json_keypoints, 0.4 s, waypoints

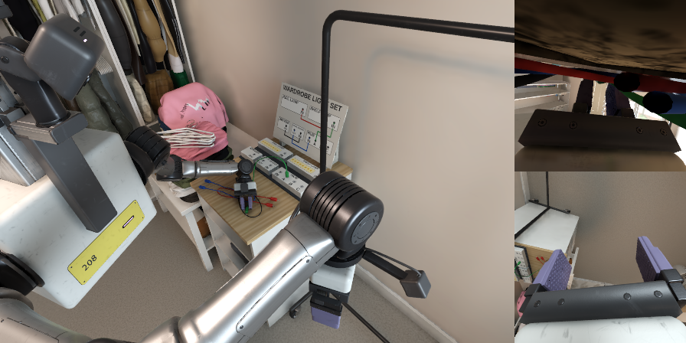R 603 12 496, 0 0 -100, 0 -100 0, 94. L 139 521 23, 34 -75 -57, 91 42 0, 21. Base. Camera 639 -239 937, -38 68 -63, 91 40 -12
{"right": {"points": [603.2, 12.5, 616.2, 603.2, 69.5, 496.2, 603.2, -44.5, 496.2]}, "left": {"points": [98.2, 610.5, 91.4, 157.4, 529.4, 22.4, 120.3, 512.5, 22.6]}, "base": [0.0, 0.0, 0.000]}

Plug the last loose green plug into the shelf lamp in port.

{"right": {"points": [603.3, 12.4, 616.6, 603.3, 69.4, 496.6, 603.3, -44.6, 496.6]}, "left": {"points": [97.9, 611.7, 91.6, 147.6, 526.4, 22.7, 129.4, 518.0, 22.8]}, "base": [0.1, 0.0, 0.000]}
